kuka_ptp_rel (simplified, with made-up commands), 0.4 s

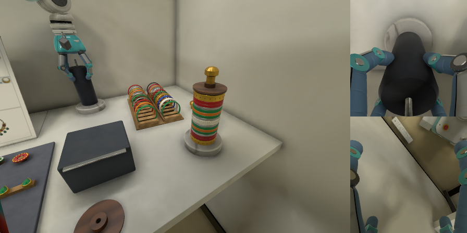R joints 58 72 -48 133 91 -96 -1, 334 -276 974, 0 0 -100, 30 95 0, 126, tips 0 -73 123, 72 0 123, 0 72 123, -72 0 123. L joints 57 102 -75 90 -75 70 -162, 367 611 935, 0 0 -100, -95 -31 0, 50, tips 0 32 122, 32 0 122, 0 -32 123, -32 0 123. Torso joints 449. Base. Head 34 31. Camera 150 50 1065, 70 48 -52, 56 -83 0

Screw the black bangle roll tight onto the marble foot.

R: PTP_REL {A1 -0.11, A2 0.17, A3 0.07, A4 0.13, A5 0.02, A6 0.10, A7 -0.05}
L: PTP_REL {A1 0.36, A2 0.47, A3 0.35, A4 0.32, A5 0.06, A6 0.70, A7 -0.15}
L: GRIP(54.2)
L: SET_thumb({thumb_x 0.0, thumb_y 20.6, thumb_z 7.0})
L: SET_index({index_x 25.7, index_y 1.0, index_z 9.1})
L: SET_middle({middle_x 1.0, middle_y -29.0, middle_z 10.9})
L: SET_ring({ring_x -28.2, ring_y 1.0, ring_z 10.1})
